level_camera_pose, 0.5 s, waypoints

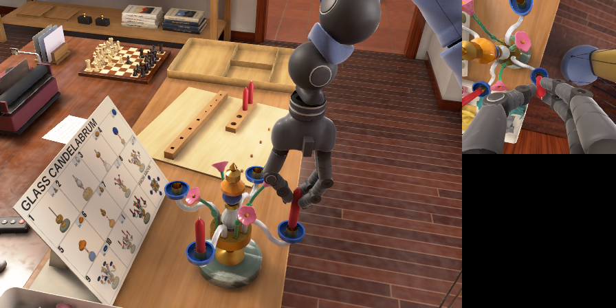R 141 592 679, 1 100 -1, 100 -1 3, 5, tips 0 -15 177, 15 11 178, -15 14 179. Base. Camera 861, 2 59 80, 100 -3 0
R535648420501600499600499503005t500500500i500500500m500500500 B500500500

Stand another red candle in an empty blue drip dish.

R535651420502600499600498504000t500505498i500498499m500493498
